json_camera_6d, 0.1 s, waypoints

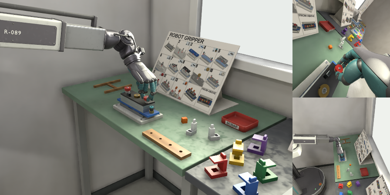R 2 -3 1161, 0 92 39, 73 27 -63, 19, tips 15 30 121, 24 65 123, 6 63 122, -8 28 64, -17 31 57. Base. Camera 529, 0 -93 -38
{"arm": {"position": [0.002, -0.003, 1.161], "rotation": [0.684, -0.280, 0.674, 0.729, 0.269, -0.629], "gripper": 0.019, "thumb": [0.015, 0.030, 0.121], "index": [0.024, 0.065, 0.123], "middle": [0.006, 0.063, 0.122], "ring": [-0.008, 0.028, 0.064], "little": [-0.017, 0.031, 0.057]}, "base": [0.000, 0.000, 0.000]}

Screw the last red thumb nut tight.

{"arm": {"position": [0.003, -0.003, 1.161], "rotation": [0.950, -0.118, 0.290, 0.312, 0.358, -0.880], "gripper": 0.005, "thumb": [0.018, 0.043, 0.117], "index": [0.022, 0.056, 0.121], "middle": [0.006, 0.058, 0.120], "ring": [-0.008, 0.028, 0.063], "little": [-0.016, 0.031, 0.058]}, "base": [0.000, 0.000, 0.000]}
